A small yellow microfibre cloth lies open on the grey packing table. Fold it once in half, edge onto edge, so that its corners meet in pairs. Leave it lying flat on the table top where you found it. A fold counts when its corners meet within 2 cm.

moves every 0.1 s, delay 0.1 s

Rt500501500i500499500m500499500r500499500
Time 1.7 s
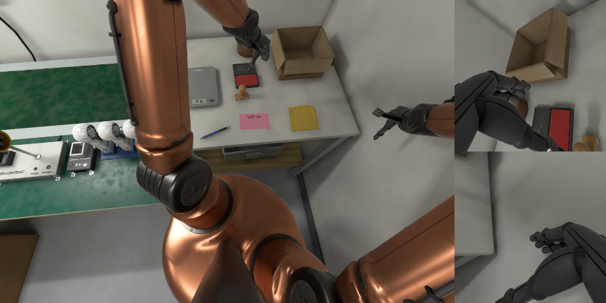C568 R627633326500600499563500577081t513490603i518589604m503590605r489590602e580533263 L528626387500600500437500422081t513510603i518411604m503411605r489410602e478527323

R495503507500497500500t500512501i500488501m500488500r500488500
R487510517500492500500t500511501i500486501
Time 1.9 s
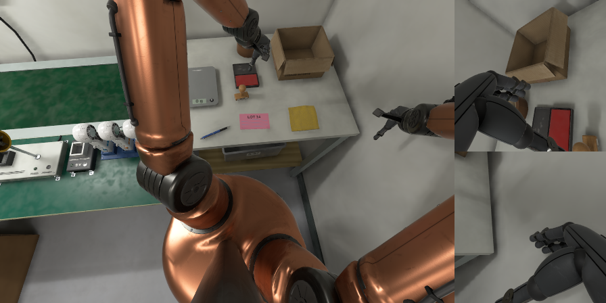C568 R627634326500600499563500578081t513491604i518588605m503589605r489589602e580533263 L528626387500600500437500422081t513510603i518411604m503411605r489410602e478527323

R480516527500488500500t500514501i500487501m500488500r500489500
R475519533501485500500t500512500i500489500m500488500r500489500 L500499500
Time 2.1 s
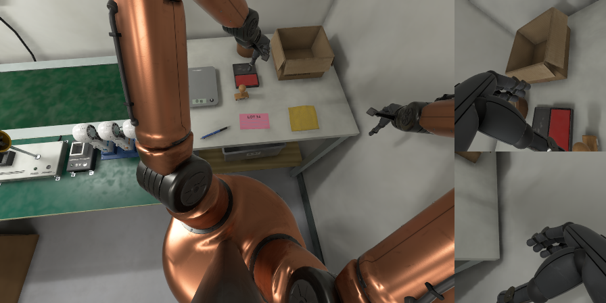C568 R623636331500600499557501582066t513500604i518577605m503579605r489579602e580535264 L528626387500600500437500422081t513510603i518411604m503411605r489410602e478527323

R472521535501483500500t500512500i500489500m500488500r500488500
R471521535500483500500t500511500i500490500m500488500r500488500
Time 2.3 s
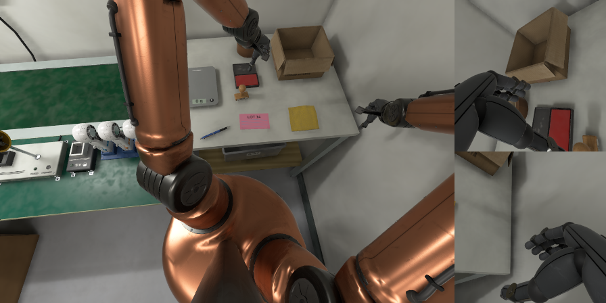C568 R617641338500600499547500588052t513507605i518570606m503572605r490573602e582539267 L528626387500600500437500422081t513510603i518411604m503411605r489410602e478527323

R470521535500483500500t500503500i500497500m500495500r500493500
R469521534501483500500t501510499i500495499m500497499r500494500
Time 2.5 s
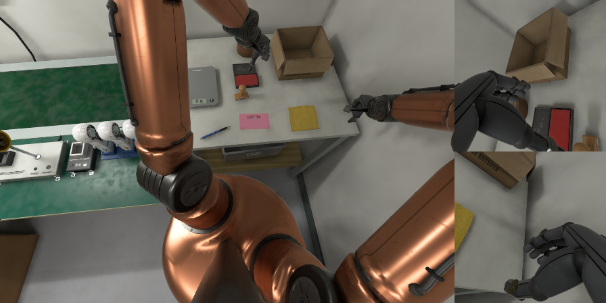C568 R611645346501600499535501594039t513513605i518564606m503565605r490566602e584544271 L528626387500600500437500422081t513510603i518411604m503411605r489410602e478527323

R469522533501483501500t500503500i500496500m500495500r500495500
R469522531501483501500t500503500i500496500
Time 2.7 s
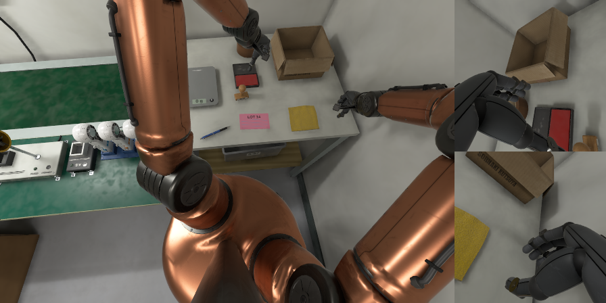C568 R604650353501600499523501597034t513516604i518563605m503564605r490563602e586550274 L528626387500600500437500422081t513510603i518411604m503411605r489410602e478527323

R469522530501483500500t500506499i500496500m500498500
R467521530501482500500t501521494i500488497m500495498
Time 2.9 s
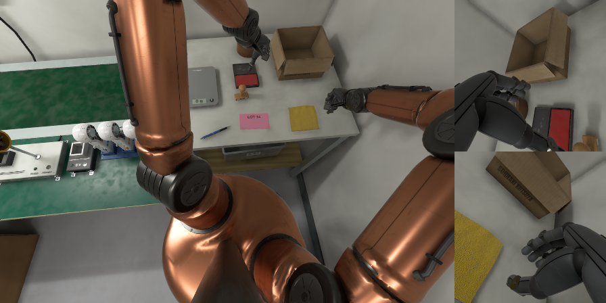C568 R598655360500600500510500599030t513517605i518560606m503560605r490560602e589557277 L528626387500600500437500422081t513510603i518411604m503411605r489410602e478527323

R470519526501484500500t500508498i500495499m500497499
R476516520501488500500t500495501i500503500m500500501
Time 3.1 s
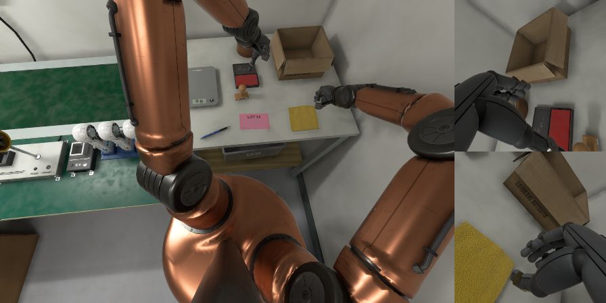C568 R591660366500600500497500600015t513529602i518554604m503559604r490560602e591566279 L528626387500600500437500422081t513510603i518411604m503411605r489410602e478527323

R484510513501492500500t499488503m500502501
Ri500505501
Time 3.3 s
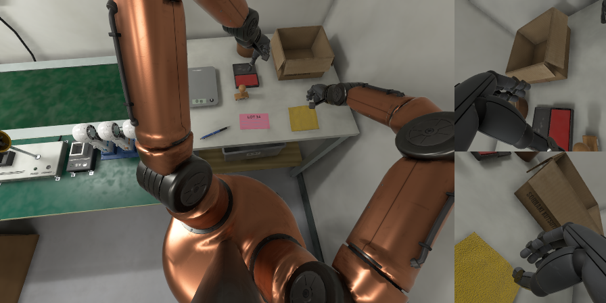C568 R586663370500600500489500599020t513525603i518556605m503559605r490560602e591573282 L528626387500600500437500422081t513510603i518411604m503411605r489410602e478527323

hold
hold
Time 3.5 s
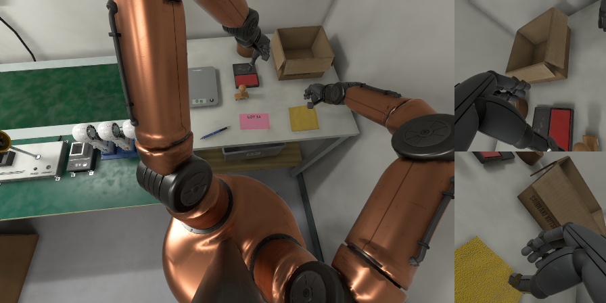C568 R585664371500600500487500599027t512520604i518559605m503560605r490560602e592575282 L528626387500600500437500422081t513510603i518411604m503411605r489410602e478527323

hold
R499506501500499500500
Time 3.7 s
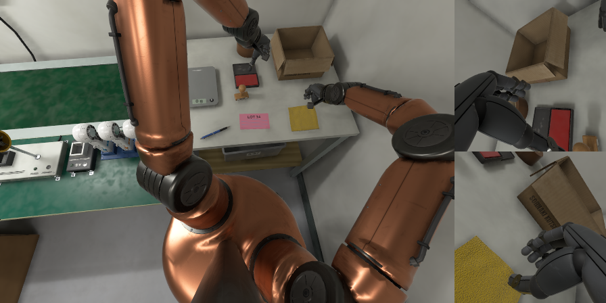C568 R585664371500600500487500599028t512519604i518560605m503560605r490560602e592575282 L528626387500600500437500422081t513510603i518411604m503411605r489410602e478527323

R497515503500498500500
R496522503499498500500
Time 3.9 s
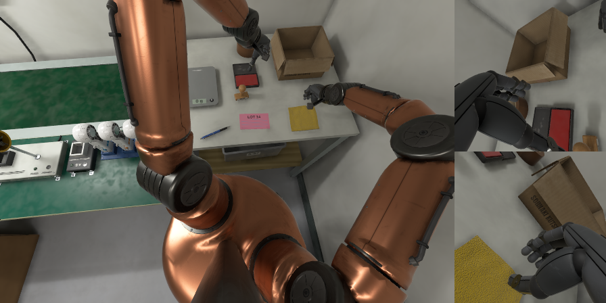C568 R585666371500600500486500599028t512519604i518560605m503560605r490560602e592576282 L528626387500600500437500422081t513510603i518411604m503411605r489410602e478527323

R497524503499498500500
R498521502
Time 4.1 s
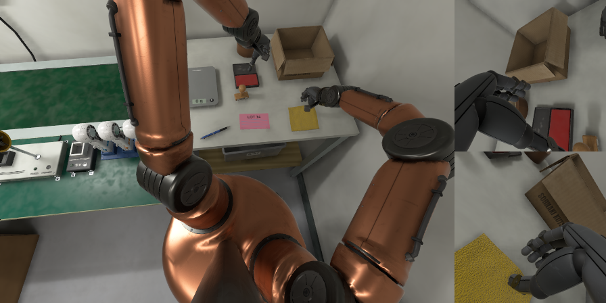C568 R584671372500600499485501599028t512519604i518560605m503560605r490560602e591581283 L528626387500600500437500422081t513510603i518411604m503411605r489410602e478527323

R499517501501499500500
R499511501
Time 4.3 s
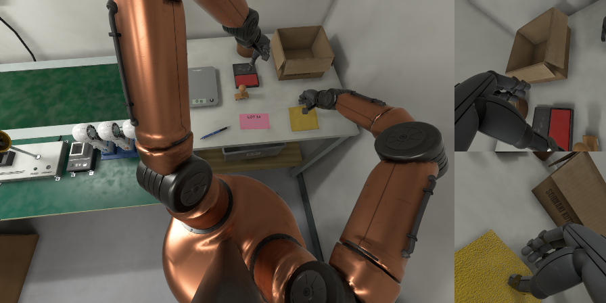C568 R584675372500600499484501599028t512519604i518560605m503560605r490560602e591586284 L528626387500600500437500422081t513510603i518411604m503411605r489410602e478527323

R499507500
hold
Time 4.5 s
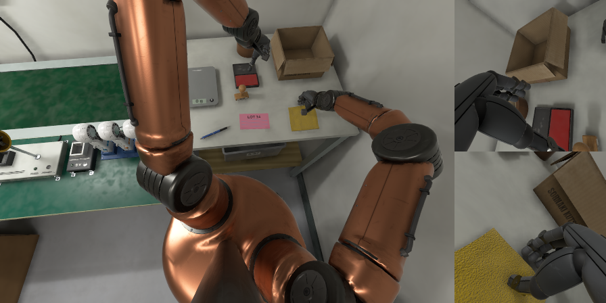C568 R584676373500600500483500599029t512518604i518560605m503560605r490560602e591588285 L528626387500600500437500422081t513510603i518411604m503411605r489410602e478527324

Rt501501500i500499500m500499500r500498500
R500505498t501505500i500498500r500495500
R500504497t502516497i500492498m500496499r500495500
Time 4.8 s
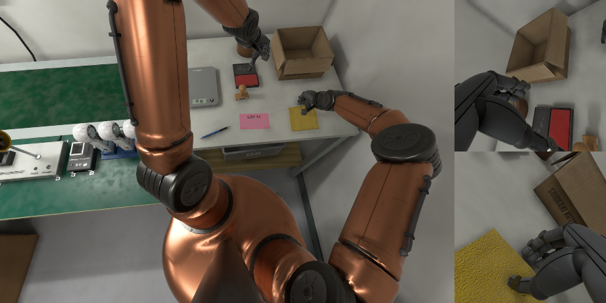C568 R584676373500600500483500599029t512518604i518559605m503560605r490560602e591588285 L528626387500600500437500422081t513510603i518411604m503411605r489410602e478527324

R500503496t501504500i500495500m500495500
R500503496t500503500r500497500
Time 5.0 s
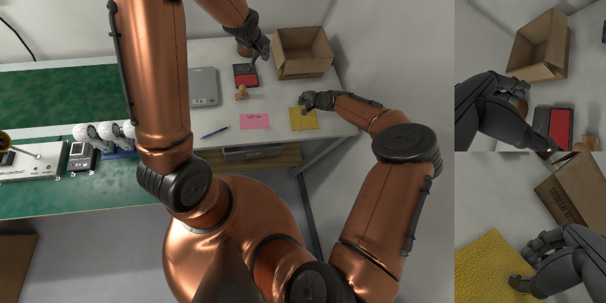C568 R584676373500600500483500599024t512521604i518557605m503558605r490556602e591587285 L528626387500600500437500422081t513510603i518411604m503411605r489410602e478527324

R500503496t500500502i500498501m500496501r500497500
R500503495i500496500m500496500r500496500
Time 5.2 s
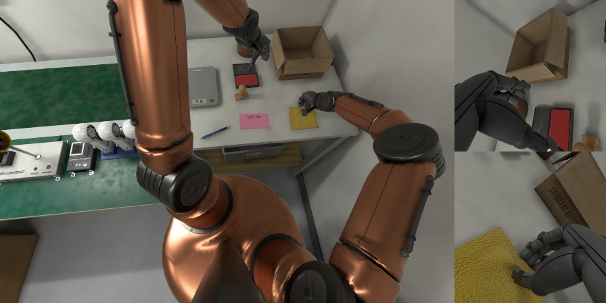C568 R584676372500600500483500599016t513527603i518554605m503555605r490555602e591587284 L528626387500600500437500422081t513510603i518411604m503411605r489410602e478527323

R500503495t500500501i500495500m500495500r500495500
R500504495t500501501i500495500m500495500r500495500
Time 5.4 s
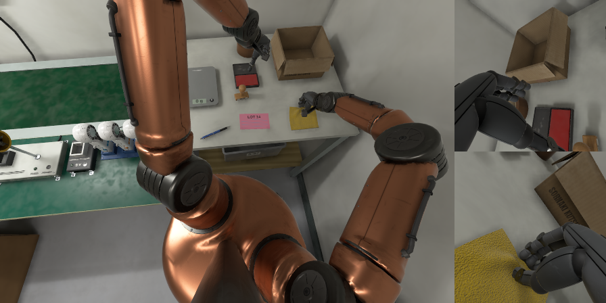C568 R584676371500600500483500599011t513529604i518553605m503553605r490552602e592586284 L528626387500600500437500422081t513510603i518411604m503411605r489410602e478527323

R501504495t500501501i500495500m500495500r500494500
R501504494i500494500m500495500r500494500
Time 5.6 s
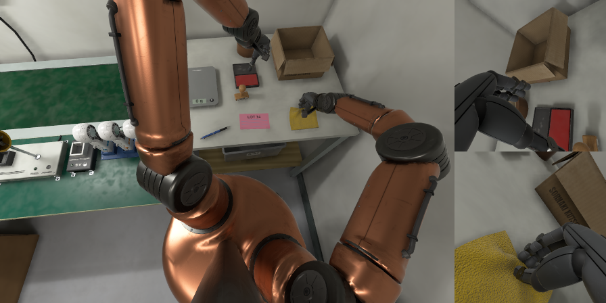C568 R584676371500600500483500599007t512531603i518550606m503550605r490549602e592586284 L528626387500600500437500422081t513510603i518411604m503411605r489410602e478527323

Rt500501501i500493499m500494499r500494500
Rt501502501i500492499m500493499r500494499
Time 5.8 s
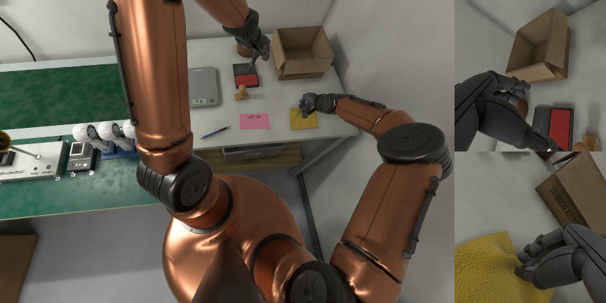C568 R584676370500600501483499599004t512533604i518549606m503549606r489546603e592585284 L528626387500600500437500422081t513510603i518411604m503411605r489410602e478527323

R500504498t501503500i500491498m500493499r500494499
Rt501499500i499496499m500493499
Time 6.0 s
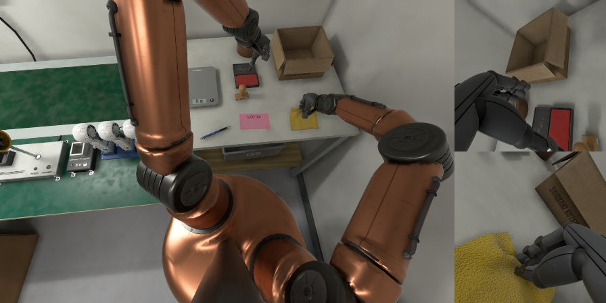C568 R584676370500600501483499599002t512533604i518548607m503547606r489542603e592585284 L528626387500600500437500422081t513510603i518411604m503411605r489410602e478527323

Rt501503499i499494498m500496498
Rt502518493i498487495m501493496r500499500
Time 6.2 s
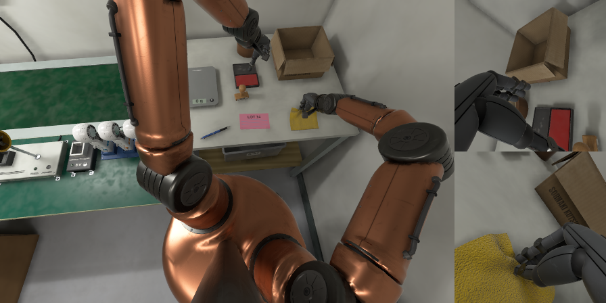C568 R584676370500600501483499599001t512532605i519546607m503545607r489539602e592585284 L528626387500600500437500422081t513510603i518411604m503411605r489410602e478527323

R500500500500500500500t504530486i498480491m501490494
R500495498499500500500t506535480i497476488m501488493
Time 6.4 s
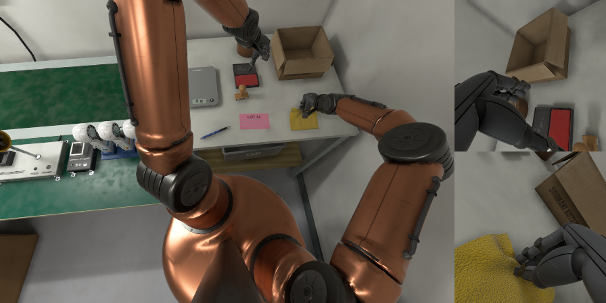C568 R584676370500600501483499599000t512532605i518545606m503545606r489538602e592585284 L528626387500600500437500422081t513510603i518411604m503411605r489410602e478527323

R500490495499500501500
R501484490501499501500t506532481
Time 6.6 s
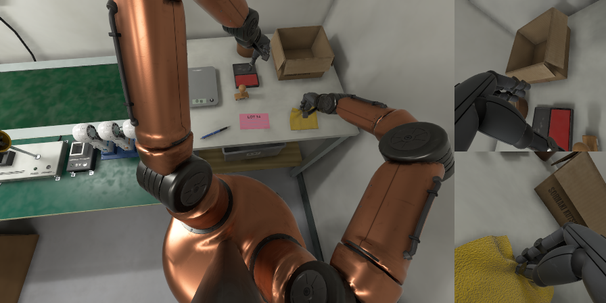C568 R584675369500600500483500599000t511535604i518544606m502544606r489538602e592584283 L528626387500600500437500422081t513510603i518411604m503411605r489410602e478527323

R502479485505499501500t506523486
R502481480508499501500t506519488i498485492
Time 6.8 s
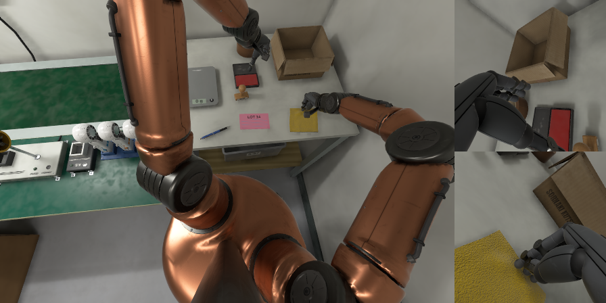C568 R584672367499600501483499599000t511547599i518537603m502540603r489538602e594580281 L528626387500600500437500422081t513510603i518411604m503411605r489410602e478527323

R502486478508499502500
R502493477508499502500
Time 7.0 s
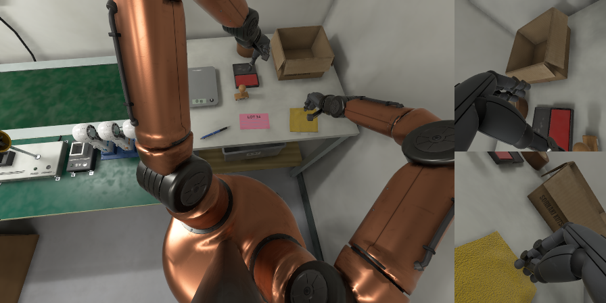C568 R585668364499600506482493598000t511547599i518537604m502540603r489538602e596574278 L528626387500600500437500422081t513510603i518411604m503411605r489410602e478527323

R502499478508500502500t504511495i499491495m502496498r500504500
R502501484505500501500t505512494i499490495m502495498
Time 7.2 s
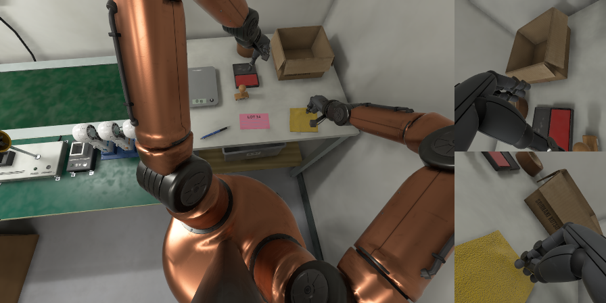C568 R585666359497599512481487597000t511547599i517537604m502540603r489538602e598570275 L528626387500600500437500422081t513510603i518411604m503411605r489410602e478527323

R501501493t505514492i499488493m502494497
Rt503509496i500492495m501495498
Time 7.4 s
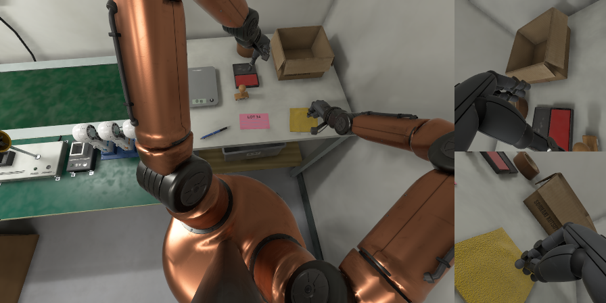C568 R586667356496599517482483597000t511547600i517538604m503540604r489541602e600569273 L528626387500600500437500422081t513510603i518411604m503411605r489410602e478527323

R499500500t502501501i501497497m500497499
Rt501494504i502503499m500499500
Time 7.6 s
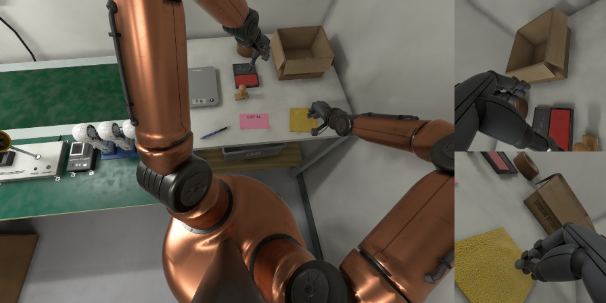C568 R586667355496599517482483597000t511547600i517536603m503541605r489542602e600569273 L528626387500600500437500422081t513510603i518411604m503411605r489410602e478527323

R500498504497503500500t500491505i503505501m500502501r500502500
R500496511493508499500t499482505i502511502m499509501r500509501
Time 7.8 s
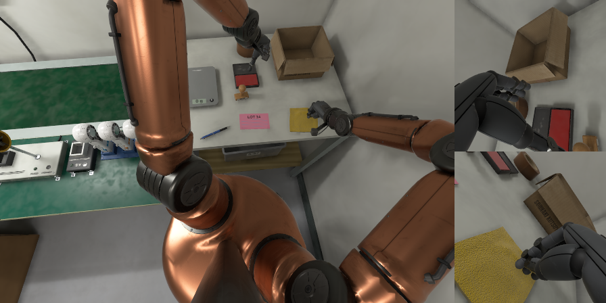C568 R586667355496599517482483597000t511547601i518538602m503541605r489542602e600569273 L528626387500600500437500422081t513510603i518411604m503411605r489410602e478527323

R499494516490511499500t499476505i503518503m499515501r500512500
R499493518488511499500t498471504i502520502m500516501r500515500
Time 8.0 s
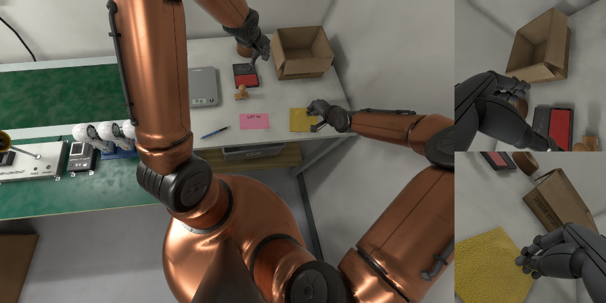C568 R586666357497599512487488598000t512547602i519541603m503542605r489545602e595567276 L528626387500600500437500422081t513510603i518411604m503411605r489410602e478527323

R500494513491508499500m500513501r500511500
R500496506496504499500i499507500m501507500
